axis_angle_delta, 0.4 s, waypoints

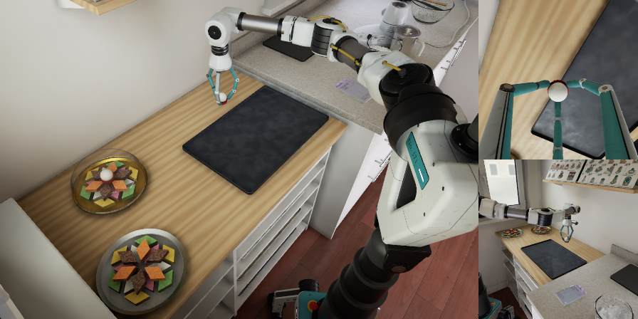R 512 -628 95, 0 -1 -100, -82 58 -1, 42, tips 0 -27 199, 22 13 199, -26 14 199. Base. Camera 343 427 915, 6 -67 -74, -100 -10 0

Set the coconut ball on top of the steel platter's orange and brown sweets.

position: 2.3 11.1 0.5; rotation: 0.93 0.37 0.07 0.4; gripper: 2.7; thumb: 0.0 0.7 -0.1; index: -0.8 -0.6 -0.2; middle: 1.0 -0.4 -0.2
base: 0.0 0.0 0.0
